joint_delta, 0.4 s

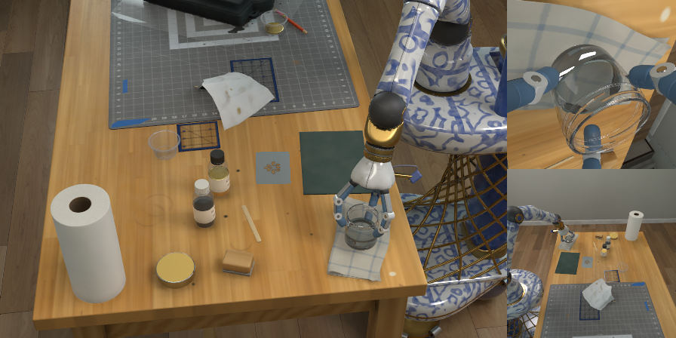R joints -59 33 -1 95 2 28 -1, 369 505 50, 21 35 -91, 49 77 41, 67, tips 0 -38 145, 37 22 144, -38 22 145. Torso joints 526. Camera 700 1675 1353, -6 -72 -69, -99 11 -3

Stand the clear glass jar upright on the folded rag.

R500505501503500492500485t500513497i467490488m534489488
